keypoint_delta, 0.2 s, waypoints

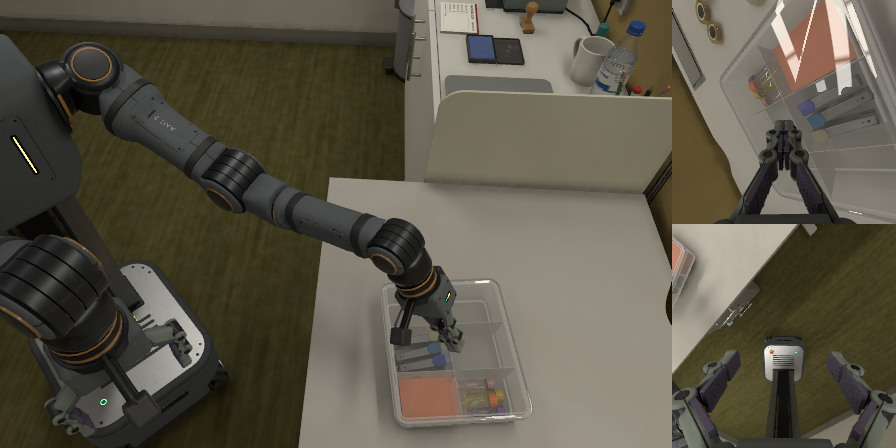R -227 590 217, 0 100 0, -76 0 -65, 106. L 192 821 386, 47 84 -25, -75 53 39, 0. Camera 900, 0 79 61, 100 0 0

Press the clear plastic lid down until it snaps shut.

R500501500 L502519498492504505499501501
